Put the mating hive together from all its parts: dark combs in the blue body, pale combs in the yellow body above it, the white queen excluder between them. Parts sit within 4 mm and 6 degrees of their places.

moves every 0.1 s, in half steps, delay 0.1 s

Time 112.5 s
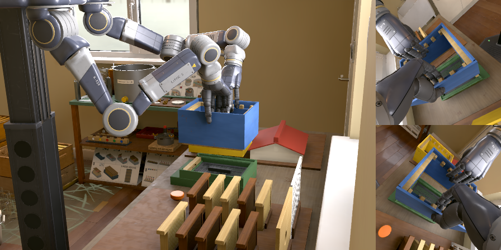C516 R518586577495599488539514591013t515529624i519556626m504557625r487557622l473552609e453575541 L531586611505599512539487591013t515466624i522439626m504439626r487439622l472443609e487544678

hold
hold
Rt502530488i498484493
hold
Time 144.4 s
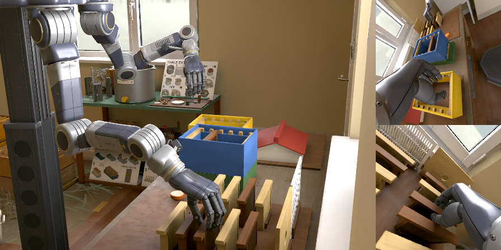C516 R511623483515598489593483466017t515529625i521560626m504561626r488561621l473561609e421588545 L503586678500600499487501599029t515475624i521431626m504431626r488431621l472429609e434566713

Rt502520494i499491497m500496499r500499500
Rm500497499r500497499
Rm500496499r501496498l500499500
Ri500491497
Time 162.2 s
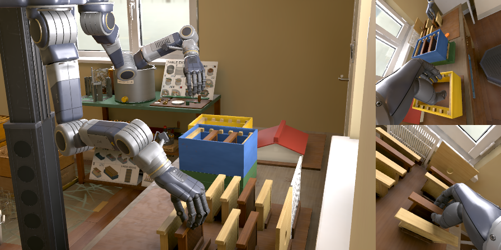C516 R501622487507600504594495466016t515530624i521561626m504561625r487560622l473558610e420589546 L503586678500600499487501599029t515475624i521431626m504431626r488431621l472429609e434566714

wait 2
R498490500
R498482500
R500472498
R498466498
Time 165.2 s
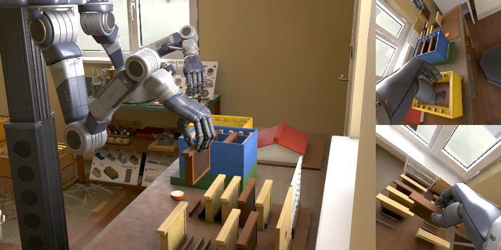C516 R507583512508600505594494467016t515531624i520561626m504561625r488560622l473558610e428587542 L503586678500600499487501599029t515475624i521431626m504431626r488431621l472429609e434566714

R513482569
R514484571502500500500
R516488570
R516490570
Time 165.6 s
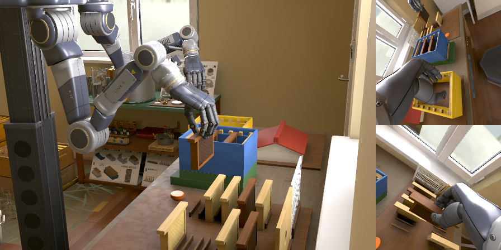C516 R511579530508600506594495467016t515531624i520561626m504561625r488560622l473558610e430586545 L503586678500600499487501599029t515475624i521431626m504431626r488431621l472429609e434566714

R514490571502498498500
R512490571
R511490569
R509492569
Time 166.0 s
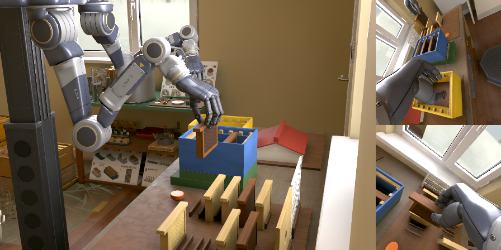C516 R514578544509599506594494468016t515531624i520561626m504561625r488560622l473558610e432586547 L503586678500600499487501599029t515475624i521431626m504431626r488431621l472429609e434566714

R510494571e519492502
R508496572
R506498570
R506496572
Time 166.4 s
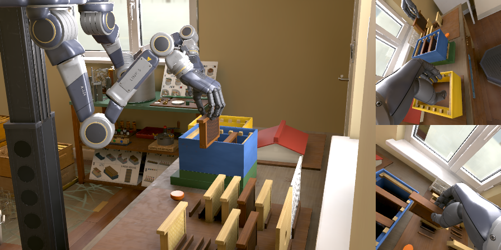C516 R516577560509599506594494468016t515531624i520561626m504561625r488560622l473558610e436585548 L503586678500600499487501599029t515475624i521431626m504431626r488431621l472429609e434565713

R508494574
R512496573
R514498573t499514495m501497499r500498499
R518500570
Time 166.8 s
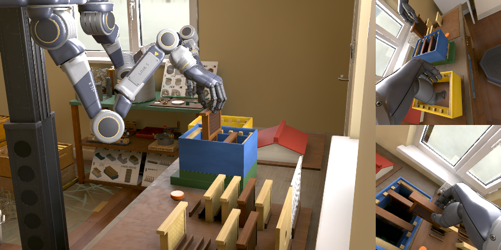C516 R519576579509599506594494468015t515531624i520561626m504561625r488560622l473558610e443582553 L503586678500600499487501599029t515475624i521431626m504431626r488431621l472429609e434566713

R521506567
R520512559
R515514548
R511512535
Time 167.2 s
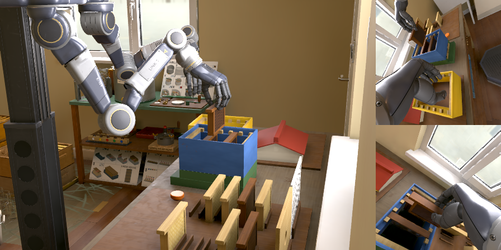C516 R524579592508599506594494468015t515531624i520561626m504561625r488560621l473558610e449579558 L503586678500600499487501599029t515475624i521431626m504431626r488431621l472429609e434566713

R506508521
R502504510
R498500500
hold
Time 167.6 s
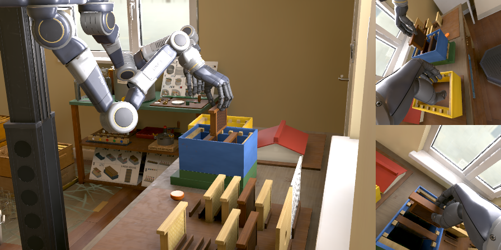C516 R525580595509599507594494468015t515531624i520561626m505561625r488560621l473558610e449579559 L503586678500600499487501599029t515475624i521431626m504431626r488431621l472429609e434566713

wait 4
R497498496
hold
hold
hold
R497506496
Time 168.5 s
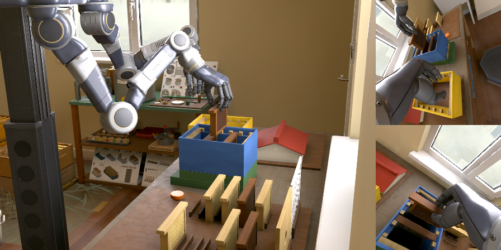C516 R525580595509599507594494468015t515531624i520561626m505561625r488560621l473558610e449579559 L503586678500600499487501599029t515475624i521431626m504431626r488431621l472429609e434566713

R497514496500502500500
R497524496
R497530496502502502500
R499532496
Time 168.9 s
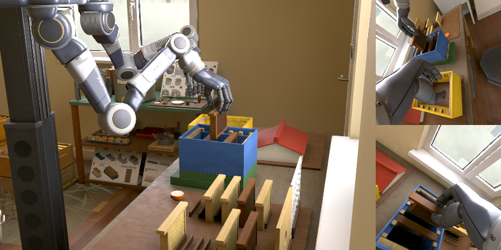C516 R525583595509599506594494467015t515531624i520561626m505561625r488560621l473558610e447580558 L503586678500600499487501599029t515475624i521431626m504431626r488431621l472429609e434566713

R499532496500502500500
R500532498
R498532500
R496532499
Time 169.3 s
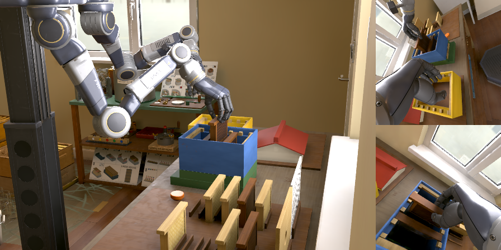C516 R526592595508599507594495466015t515531624i520561626m505561625r488560621l473558610e443582558 L503586678500600499487501599029t515475624i521431626m504431626r488431621l472429609e434566713

R496532499
R498528498
R497522496
R497516496
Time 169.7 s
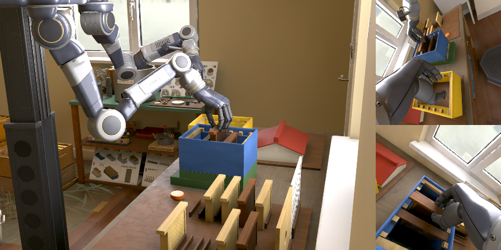C516 R525599595508599507594495466015t515531624i520561626m505561625r488560621l473558610e439584557 L503586678500600499487501599029t515475624i521431626m504431626r488431621l472429609e434566713

R498512498
Rt500514496i501492497r500499500
hold
hold
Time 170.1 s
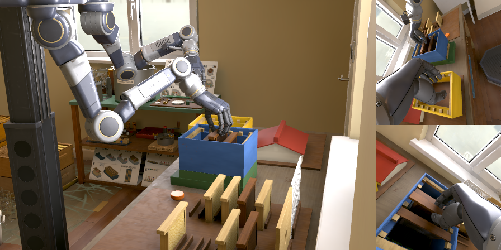C516 R525601595508599507594495466015t515531624i520561626m505561625r488560622l473558610e439584557 L503586678500600499487501599029t515475624i521431626m504431626r488431621l472429609e434566713

R498502498
R498504498t501514496r500497499
R500508498
R500512498
